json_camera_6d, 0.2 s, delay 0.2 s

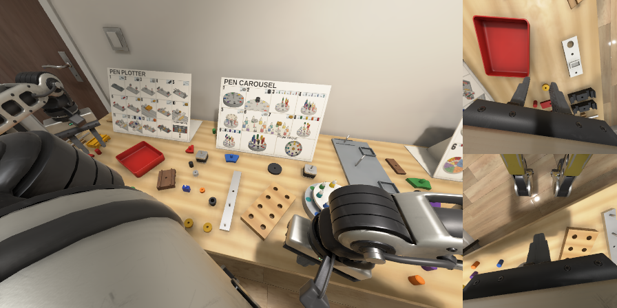R 151 220 324, 0 71 71, -90 -31 31, 0. L -477 -25 535, 1 71 70, -72 49 -49, 40. Base. Head 40 45. Camera 1269, 0 -71 -71
{"right": {"position": [0.151, 0.220, 0.324], "rotation": [-0.435, 0.639, -0.634, -0.900, -0.307, 0.308], "gripper": 0.000}, "left": {"position": [-0.477, -0.025, 0.535], "rotation": [0.698, 0.500, -0.513, -0.716, 0.495, -0.492], "gripper": 0.040}, "base": [0.000, 0.000, 0.000], "head": [0.697, 0.786]}

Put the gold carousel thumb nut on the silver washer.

{"right": {"position": [0.151, 0.220, 0.324], "rotation": [-0.435, 0.639, -0.635, -0.900, -0.306, 0.309], "gripper": 0.000}, "left": {"position": [-0.549, -0.009, 0.574], "rotation": [0.799, 0.424, -0.427, -0.602, 0.565, -0.565], "gripper": 0.040}, "base": [0.000, 0.000, 0.000], "head": [0.698, 0.786]}
